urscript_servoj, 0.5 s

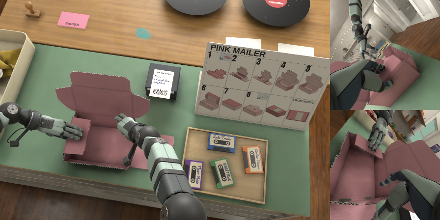R joints 144 19 13 104 -5 -15 -47, 545 -139 104, 2 2 -100, 72 69 3, 81, tips 3 -23 96, 18 57 108, 4 112 100, -14 110 93. L joints 110 30 48 74 1 -57 -98, 545 76 74, -4 -29 -96, 12 95 -29, 46, tips 14 -31 104, 16 -88 105, 4 -91 105, -11 -90 102. Torso joints 617. Base. Camera 224 -263 1100, 38 0 -92, 1 -100 1
servoj([2.5102, 0.3312, 0.2336, 1.8167, -0.0942, -0.2619, -0.8172]) # right
rq_move(0) # right
set_thumb([0.003, -0.023, 0.096]) # right
set_index([0.018, 0.057, 0.108]) # right
set_middle([0.004, 0.112, 0.100]) # right
set_ring([-0.014, 0.110, 0.093]) # right
servoj([1.9241, 0.5175, 0.8318, 1.2975, 0.0182, -0.9918, -1.7177]) # left
rq_move(111) # left
set_thumb([0.014, -0.031, 0.104]) # left
set_index([0.016, -0.088, 0.105]) # left
set_middle([0.004, -0.091, 0.105]) # left
set_ring([-0.011, -0.090, 0.102]) # left
set_torso([0.617])
set_base([0.000, 0.000, 0.0000])

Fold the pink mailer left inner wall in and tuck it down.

servoj([2.5982, 0.2654, 0.2679, 1.9910, 0.0794, -0.0124, -0.4938]) # right
set_thumb([0.002, -0.025, 0.095]) # right
set_index([0.018, 0.061, 0.108]) # right
set_middle([0.004, 0.125, 0.089]) # right
set_ring([-0.015, 0.119, 0.085]) # right
servoj([1.9240, 0.5150, 0.8305, 1.2961, 0.0193, -0.9914, -1.7182]) # left
rq_move(121) # left
set_thumb([0.014, -0.033, 0.103]) # left
set_index([0.016, -0.087, 0.105]) # left
set_middle([0.004, -0.089, 0.106]) # left
set_ring([-0.010, -0.090, 0.102]) # left
set_base([0.000, 0.000, -0.0004])
